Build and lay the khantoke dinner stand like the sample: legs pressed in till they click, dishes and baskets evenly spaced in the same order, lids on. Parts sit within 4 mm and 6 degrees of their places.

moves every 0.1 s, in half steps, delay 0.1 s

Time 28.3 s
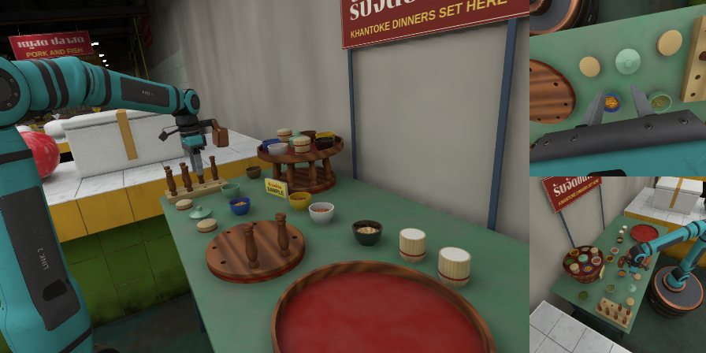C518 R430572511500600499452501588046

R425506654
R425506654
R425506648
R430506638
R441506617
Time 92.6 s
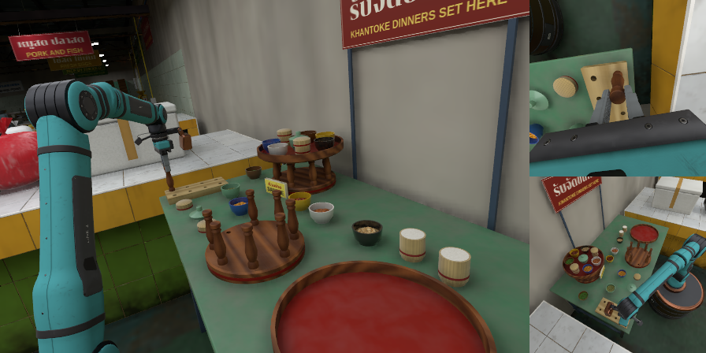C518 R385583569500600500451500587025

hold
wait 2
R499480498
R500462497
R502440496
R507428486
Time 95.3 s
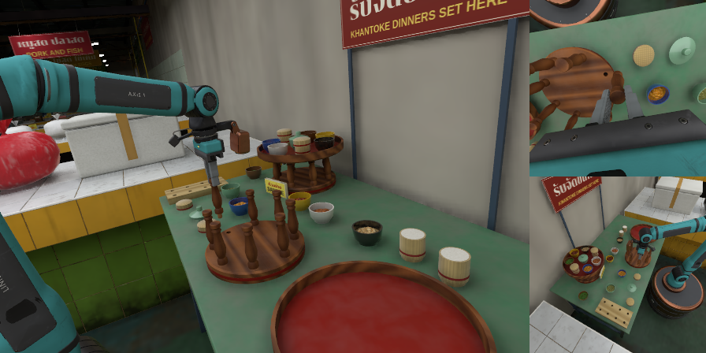C518 R455570462499600501451499587025

R522500466
hold
R502498496
hold
hold
hold
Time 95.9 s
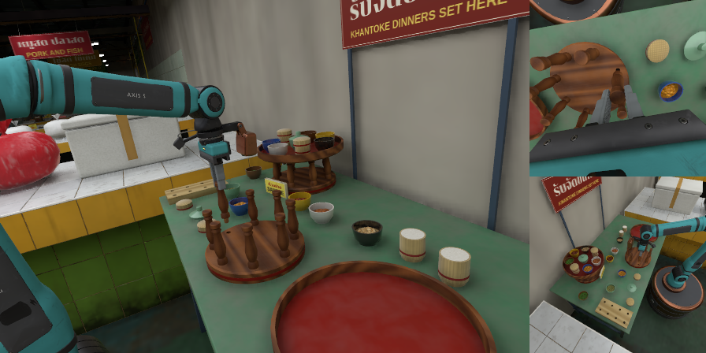C518 R459570456500600500451500587025

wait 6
R497508500
R497518500
R499534498
R499542498503500500500
R499540498
R499532498
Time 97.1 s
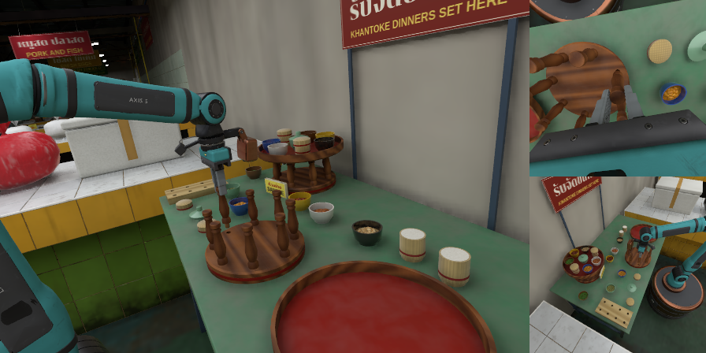C518 R459577456500600500451500587025

R499526498
R499524498
R497520500
R499516498
R499510498
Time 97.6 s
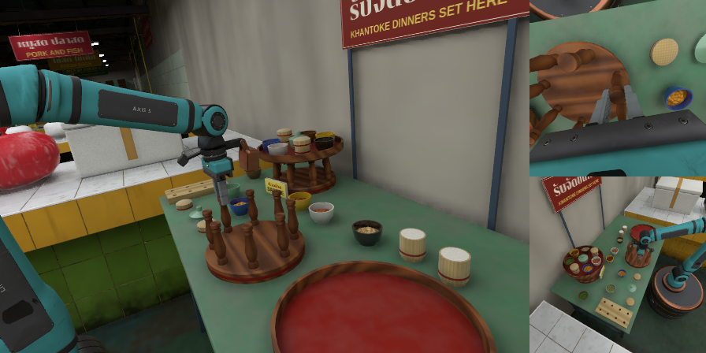C518 R459583456500600500451500587025

hold
R497500500
R497494500
hold
hold
hold
R499498498
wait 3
R499498498500500500516
hold
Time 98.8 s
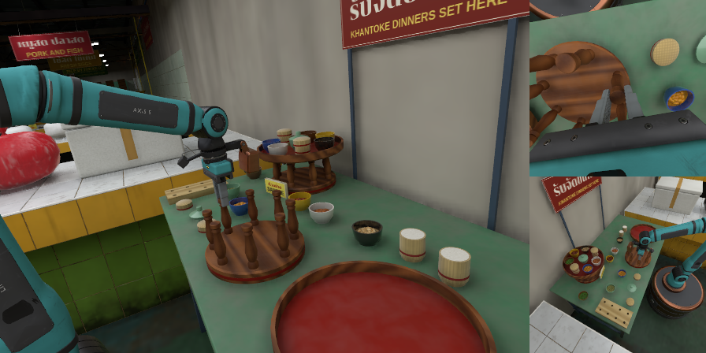C518 R459583456500600501451499587026

hold
hold
R497492500
R497474500
R499454498
R502432496
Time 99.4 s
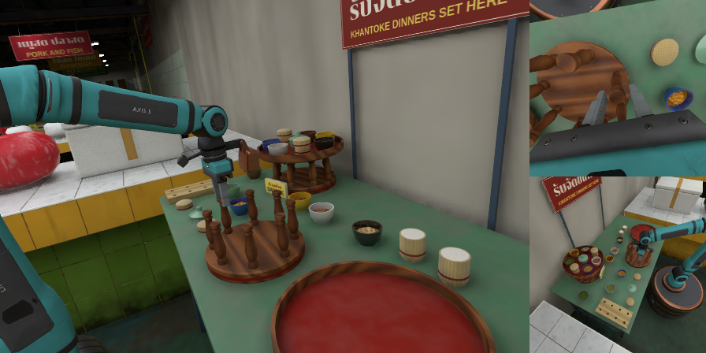C518 R459581457500600500451500587041

R513426484503498500500
R536434462504494502500
R561454436507490505493
R587476414508486506500
R600494398511484507500
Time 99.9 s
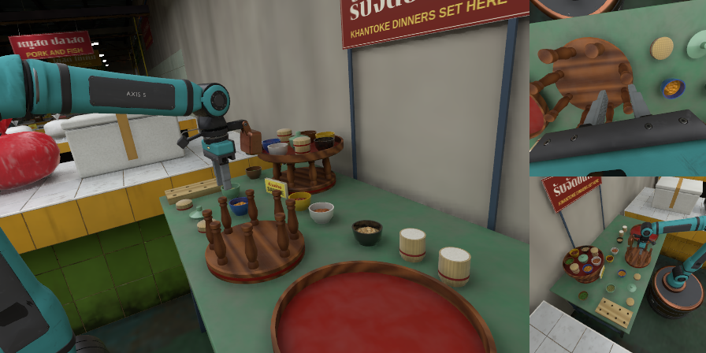C518 R467568449498600504448496585034

R609506391512482508500
R611514387512482508500
R614518384512480508500
R613520383510480509500
R613520383510480509500
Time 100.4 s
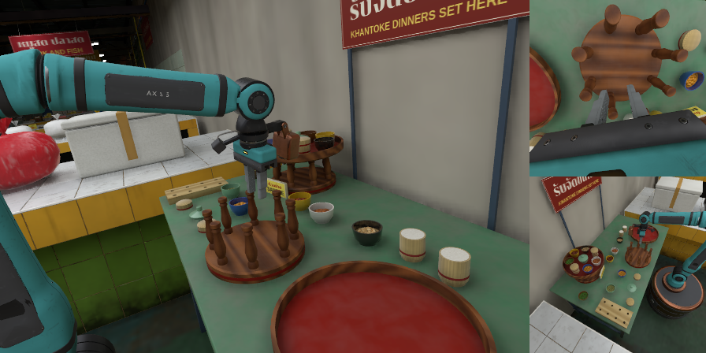C518 R489569428491599512438485577034

R614520384510480509500
R613522383510480509500
R613522383509480511500
R612522384509482511500
R613524385507482512500
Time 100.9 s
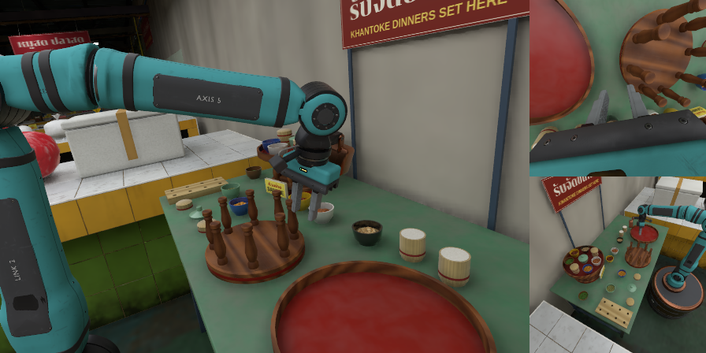C518 R514574402480596519429473565034

R613526385507480512500
R612526384507480512500
R612528384507480512500
R610530385507480512500
R610534385506480513500
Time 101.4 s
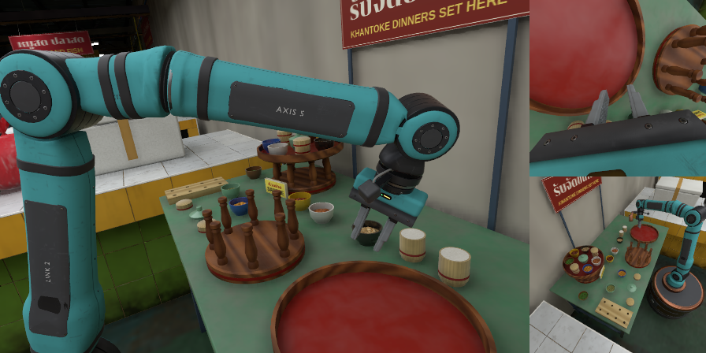C518 R542580373467592522423461550034

R608536386506480513500
R608542389506482513500
R604548393505482512500
R594556404505484512500
R575558422503486510500
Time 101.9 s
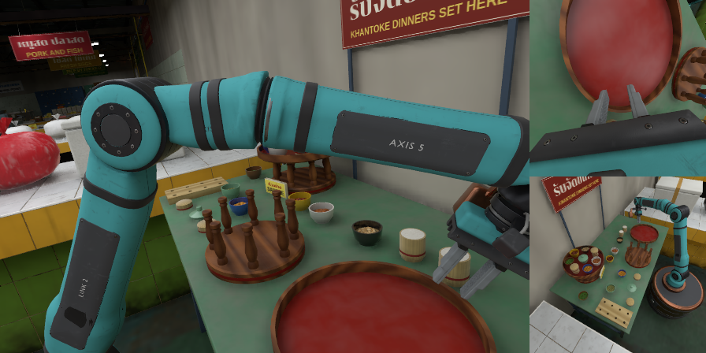C518 R564588350456587522421451537034

R547554448501490507500
R525540474
R508522491
hold
hold
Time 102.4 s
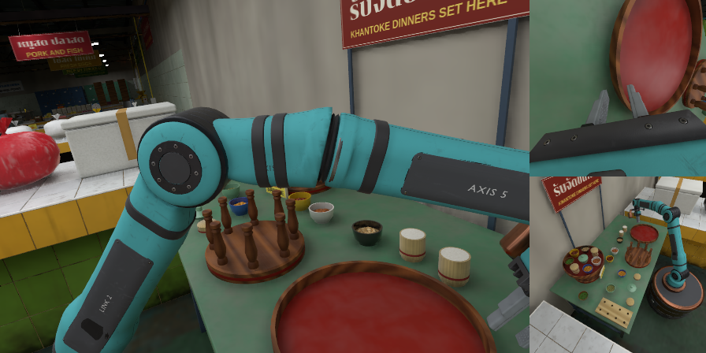C518 R576599339451585520421447531034

hold
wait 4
R497496503
hold
hold
hold
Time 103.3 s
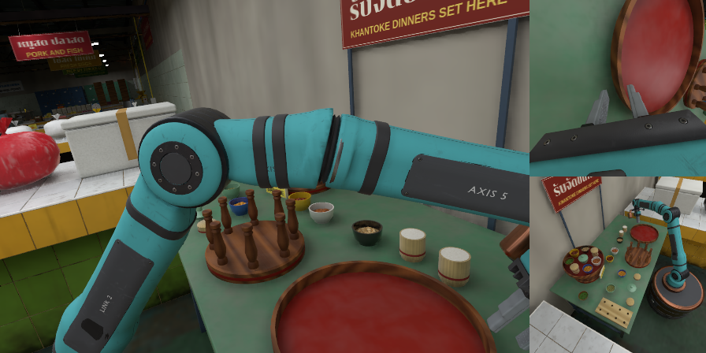C518 R576599339451585520421447531034

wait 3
R493504501
R485516504
R475534508
R468546511
R471544511
R476532509
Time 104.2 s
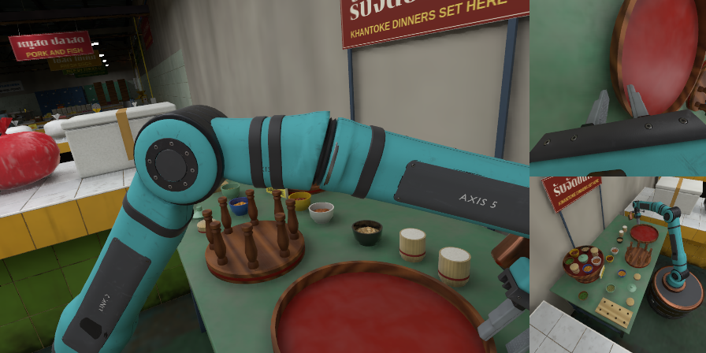C518 R572605340451585520421447531034

R487516506
R493504504500500500466
hold
hold
hold
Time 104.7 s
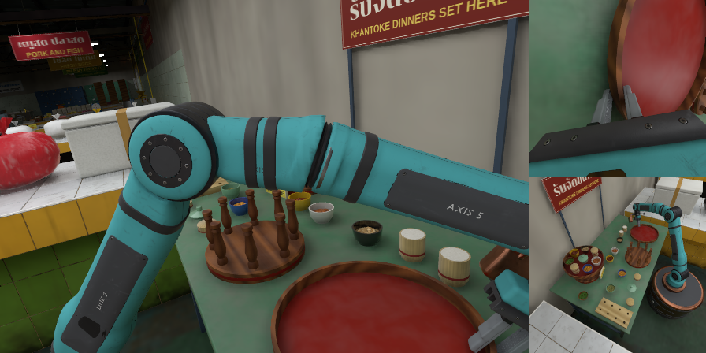C518 R569610341451585520421447532022

hold
hold
R497490500500498497500
R496480501499498493500
R494460502496500485500
R490440503493500480500
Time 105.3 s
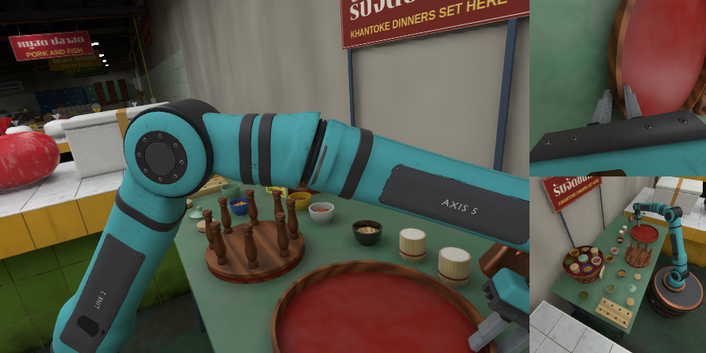C518 R569608341455588518419452532022

R484416506490500472500
R478402508489500471500
R474388509487500469500
R468386511486500467500
R462386516487498466500
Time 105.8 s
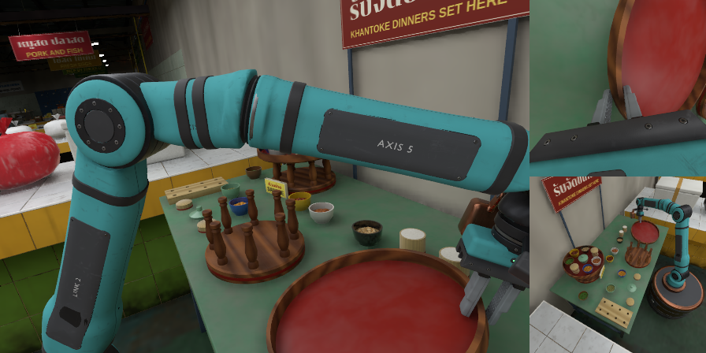C518 R565588343479597509410477536022

R454390517487498466500
R449394519487500466500
R444396520486500467500
R438400526486500467500
R434404527487500469500
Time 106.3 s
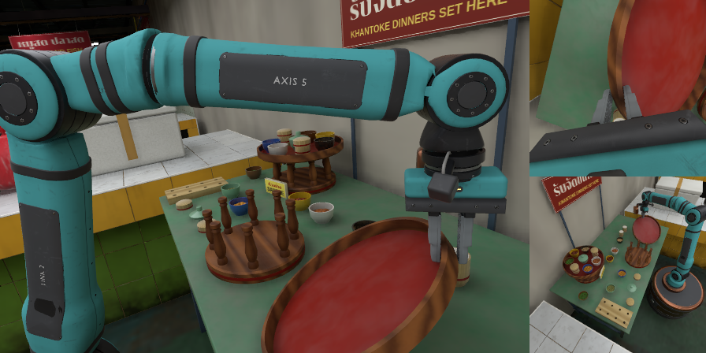C518 R555565347507600497407508537022

R426410527489500468500
R423414530489500468500
R419420531489500468500
R420428532487500469500
R426440527490500475500
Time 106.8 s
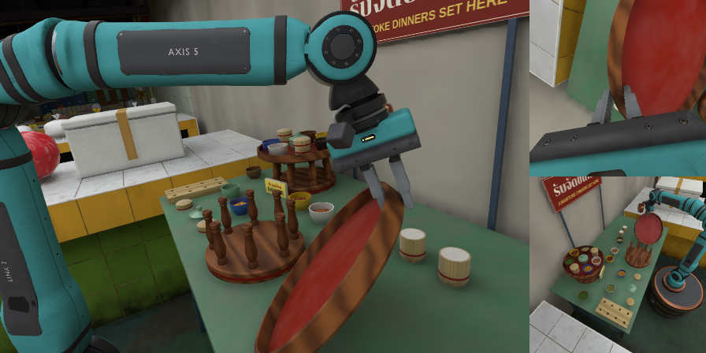C518 R538548353534593487414537535022

R438450526492498478500
R454450517496498485500
R467444514496500493500
R479438509499500498500
R488428507
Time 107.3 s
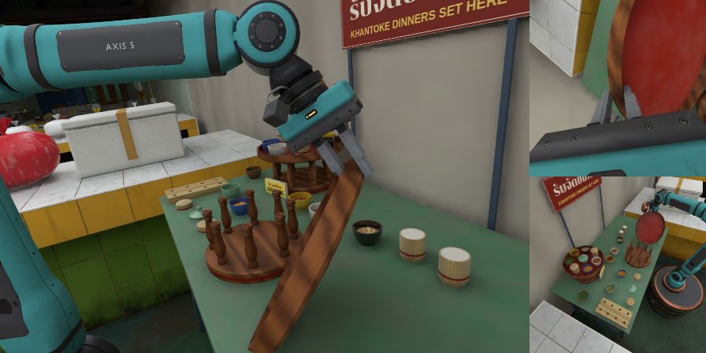C518 R529537357546587482419549532022

R489408509
R486388514
R479374528
R472370539
R464376553
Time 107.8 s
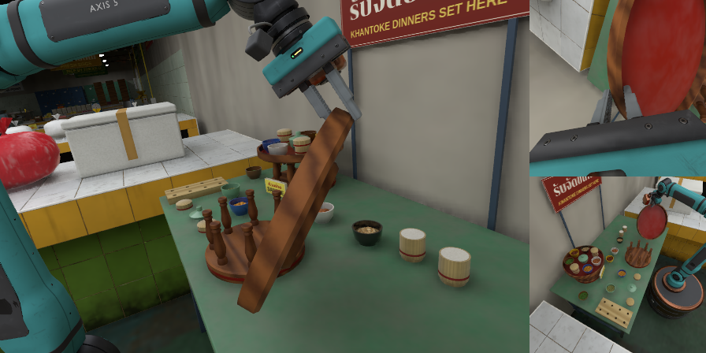C518 R526513362546587482419549532022

R456386566
R444402580
R436416592
R431434602501500502500
R426450608
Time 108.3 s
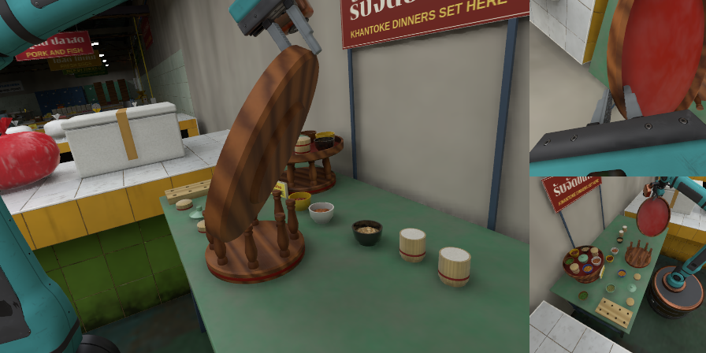C518 R515493379546587482419549532022

R424468612
R423480614
R424490615
R423498616
R423506616
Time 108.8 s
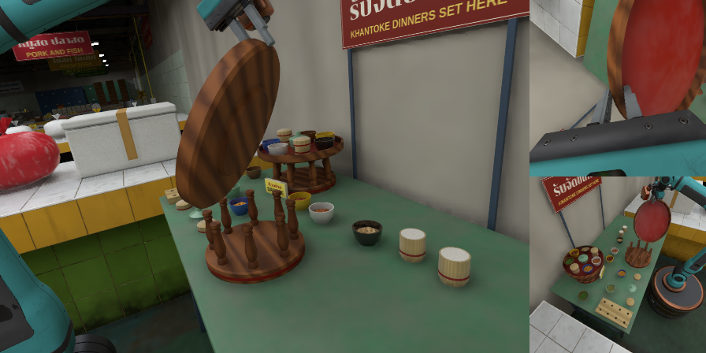C518 R500489402546587482419550532022

R423514616
R423526614
R425536610
R433552597
R443566584
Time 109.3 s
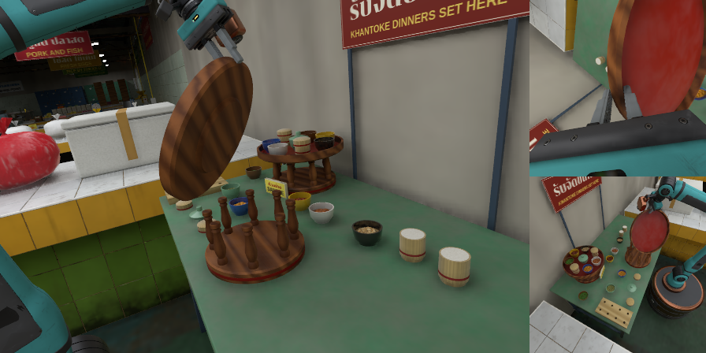C518 R484495427547587482420550532022

R457572561
R471570540
R484556518
R491540508
R494520502
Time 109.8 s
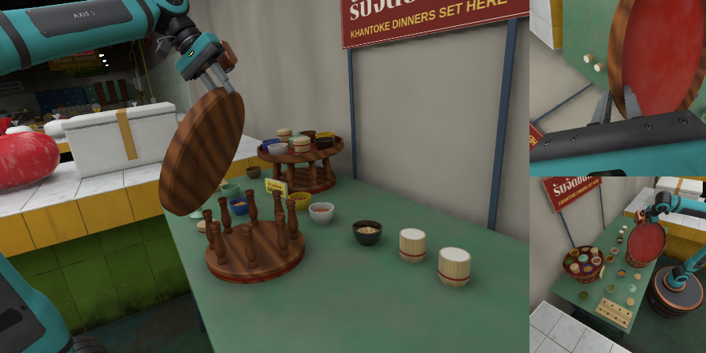C518 R477510438547587482419550532022

hold
hold
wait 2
R496494498503502503500
hold
R497494500501500504500
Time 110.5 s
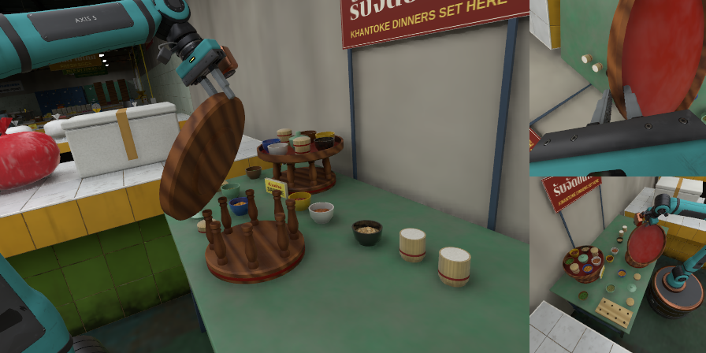C518 R477512438546587482419549533022

hold
R497496500
hold
hold
hold
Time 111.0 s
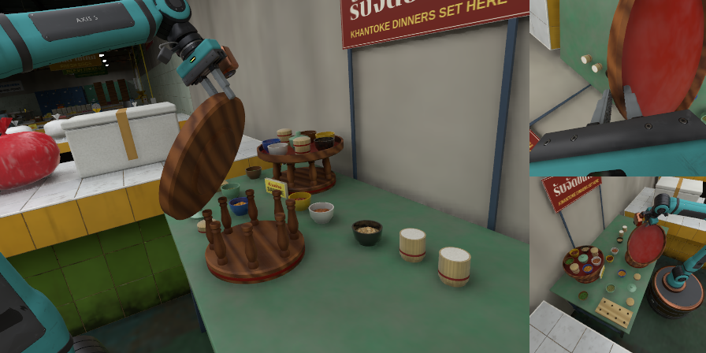C518 R477512438546587482419549532022

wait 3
R497494497
hold
hold
R496496498
hold
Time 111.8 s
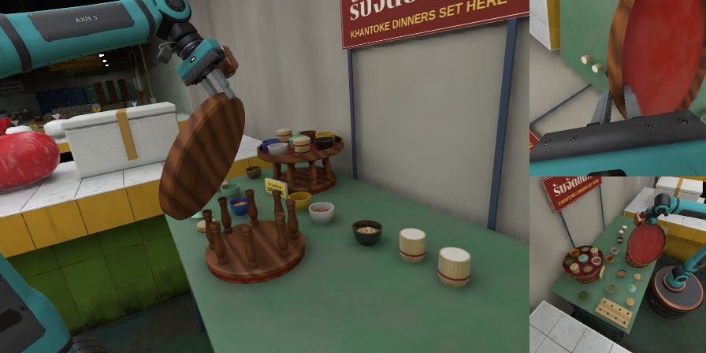C518 R477512438546587482419549532022

hold
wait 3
R500496497
R505502496503502503500
R512510493502502506500
R521518491504502507500
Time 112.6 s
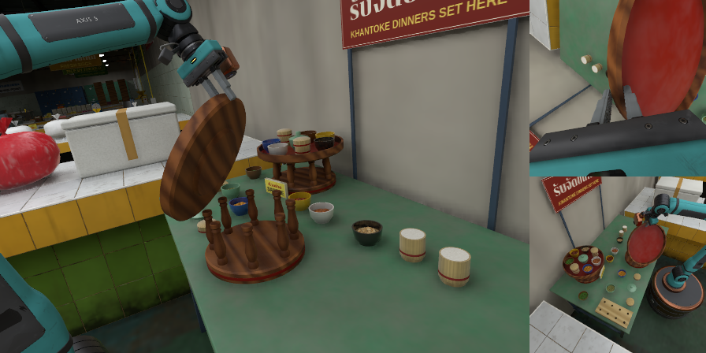C518 R478513437545588482419548533022

R531526487503502510500
R538530484506502513500
R543532480508502519500
R548532476509500524500
R555536475511500529500
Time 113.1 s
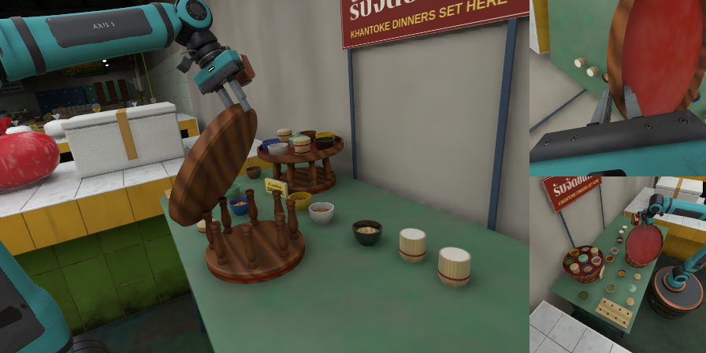C518 R487521434535592486415538536023

R561544473513500534500
R565554472514500538500
R562562472515500540500
R561568473515500540500
R556572474515500540500
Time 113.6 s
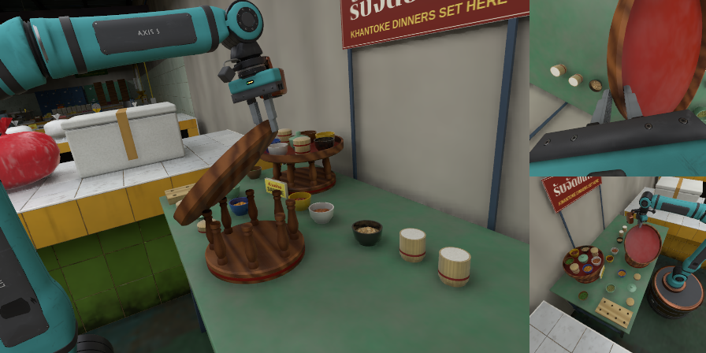C518 R501535428509600496408509538023

R550578476516500541500
R546580480516500541500
R540584482516500541500
R536586483516500541507
R528588487516500541500
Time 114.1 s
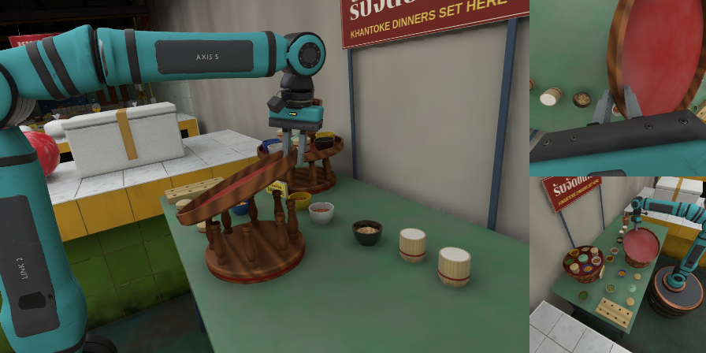C518 R511552424482598507409480537022

R522588489515500540500
R516580492513500534500
R511570494511500529500
R505554496509500524500
R502540499507500518500
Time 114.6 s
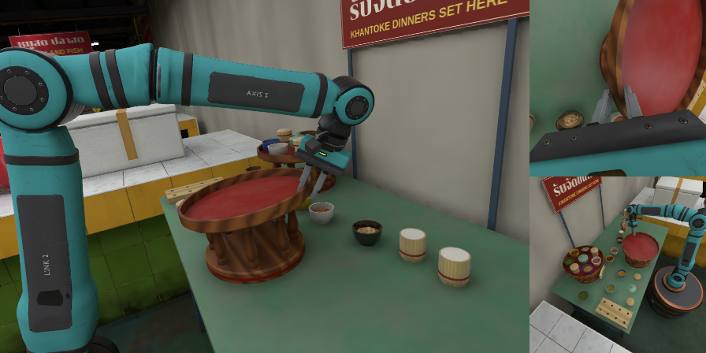C518 R516572422455587518419451534023

R500528500504500515500
R499518498
R497510500502500506500
R497502500
hold
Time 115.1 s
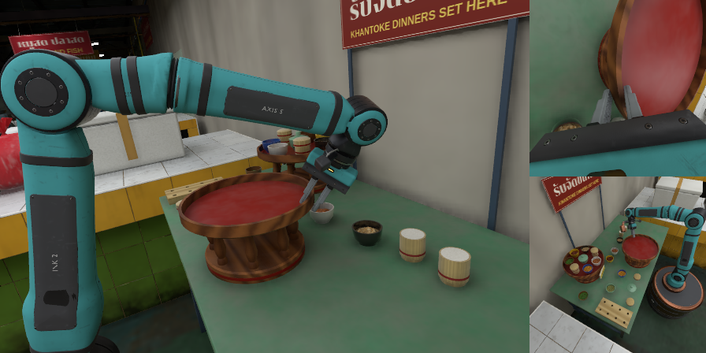C518 R516577422449584520423445532023

hold
R498496501500498500500
hold
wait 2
R497498500500500500515
R497498500500500500511
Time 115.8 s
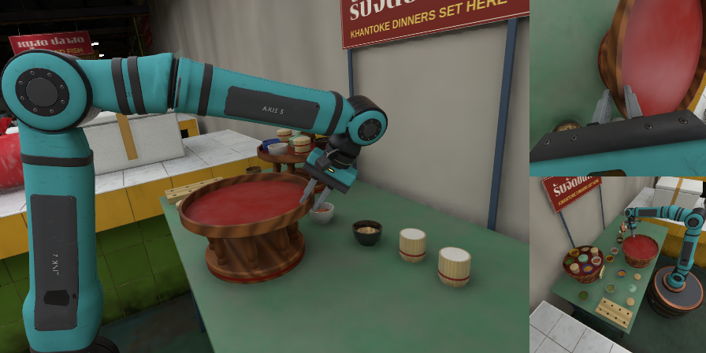C518 R516577422449584519423445532026

hold
hold
R502492499
R507482496
R519464492
R531444487
